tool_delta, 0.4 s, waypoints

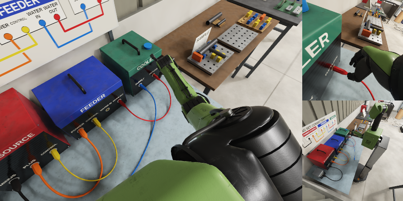R 71 687 615, -32 94 10, 72 17 68, 26, tips 16 26 123, 23 67 125, 6 69 125, -10 40 66. Base. Head -33 58. Camera 800, 0 85 53, 100 0 0

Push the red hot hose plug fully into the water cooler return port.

R521500548506507499503t499498501i500502500m500500501r500500500 B500500500
